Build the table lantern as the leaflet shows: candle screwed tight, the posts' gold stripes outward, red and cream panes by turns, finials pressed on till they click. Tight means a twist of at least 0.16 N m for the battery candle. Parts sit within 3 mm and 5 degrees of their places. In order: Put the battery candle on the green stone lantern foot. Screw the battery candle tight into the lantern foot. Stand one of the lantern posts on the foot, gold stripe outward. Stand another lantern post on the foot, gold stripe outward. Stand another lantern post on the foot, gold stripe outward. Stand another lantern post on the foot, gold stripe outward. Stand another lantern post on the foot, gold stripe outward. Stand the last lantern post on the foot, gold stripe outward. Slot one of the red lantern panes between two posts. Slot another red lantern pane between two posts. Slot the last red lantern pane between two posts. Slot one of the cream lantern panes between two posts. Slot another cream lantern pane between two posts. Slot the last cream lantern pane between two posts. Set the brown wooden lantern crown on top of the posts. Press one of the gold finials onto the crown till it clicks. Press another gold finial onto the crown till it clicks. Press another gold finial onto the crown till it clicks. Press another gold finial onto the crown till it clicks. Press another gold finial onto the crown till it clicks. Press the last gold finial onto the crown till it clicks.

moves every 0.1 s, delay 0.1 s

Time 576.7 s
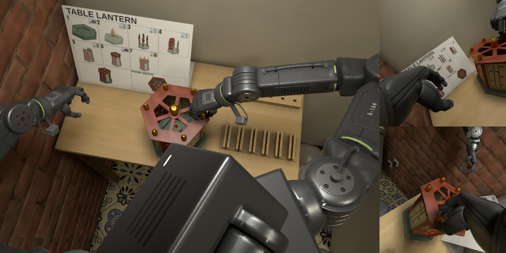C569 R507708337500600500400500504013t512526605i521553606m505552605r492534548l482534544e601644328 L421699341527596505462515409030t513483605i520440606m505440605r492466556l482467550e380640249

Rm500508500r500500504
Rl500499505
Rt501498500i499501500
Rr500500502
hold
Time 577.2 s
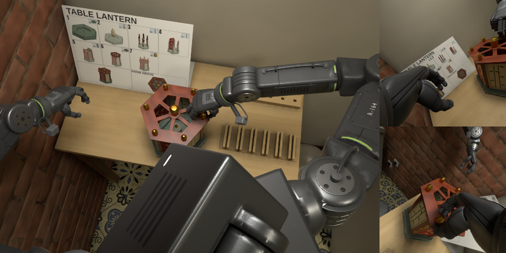C569 R507708337500600500400500504030t513518605i520561606m506561605r492534552l482533549e601644328 L421699341527596505462515409030t513483605i520440606m505440605r492466556l482467550e380640249

Rr500500502
hold
Rr499500502
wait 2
R500495499r500500501
R501488499
R503480498
R508474498
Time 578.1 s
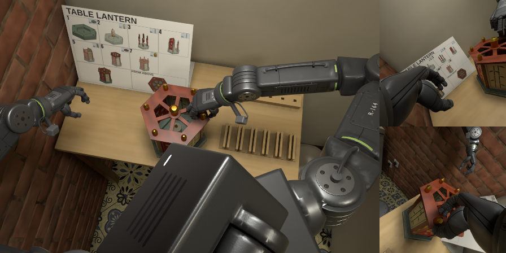C569 R507705336500600500400500504030t513518605i520561606m506561605r491534555l482533550e602643328 L421699341527596505462515409030t513483605i520440606m505440605r492466556l482467550e380640249

R519476497
R531483496500501500500
R546495495500504500500
R557507494500506500500
R564518493500508500500
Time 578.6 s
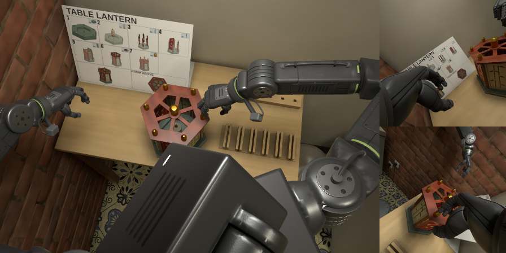C569 R519700335500600501400500507030t513518605i520561606m506561605r491534555l482533550e613638318 L421699341527596505462516409030t513483605i520440606m505440605r492466556l482467550e380640249

R565525492499508500500
R563529491499508500500
R558530491500507499500
R548526492500506499500
R537520493
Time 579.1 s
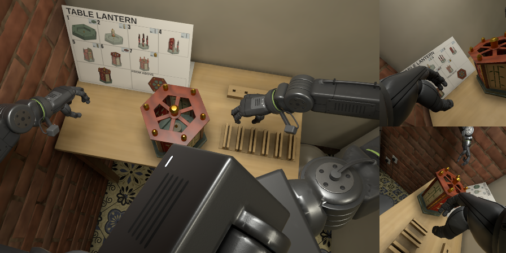C569 R541710332500600500401500516030t513518605i520561606m506561605r491534556l482533550e624635303 L421699341527596505462515409030t513483605i520440606m505440605r492466556l482467550e380640249

R523512495500503499500
hold
R505502499
R502500499500500500500
hold
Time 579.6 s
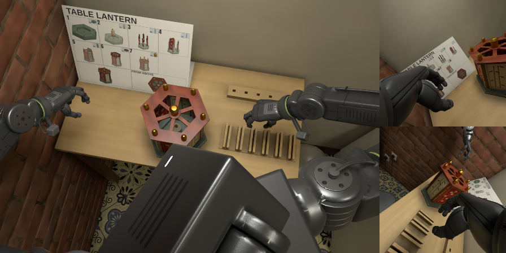C569 R548714331500600500402500519030t513518605i520561606m506561605r491534556l482533550e626632296 L421699341527596505462515409030t513483605i520440606m505440605r492466556l482467550e380640249

hold
hold
hold
hold
hold
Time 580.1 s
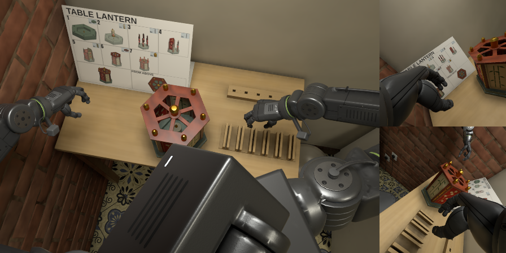C569 R548714331500600500402500519030t513518605i520561606m506561605r491534556l482533550e627632296 L421699341527596505462515409030t513483605i520440606m505440605r492466556l482467550e380640249

hold
hold
hold
hold
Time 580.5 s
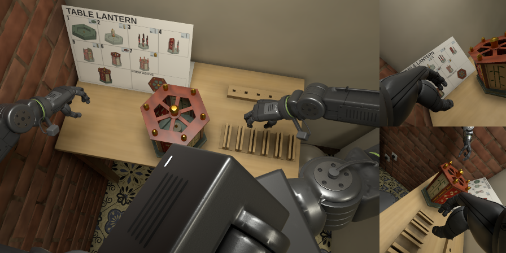C569 R548714331500600500402500519030t513518605i520561606m506561605r491534556l482533550e627632296 L421699341527596505462515409030t513483605i520440606m505440605r492466556l482467550e380640249

hold
hold
R500500499
done
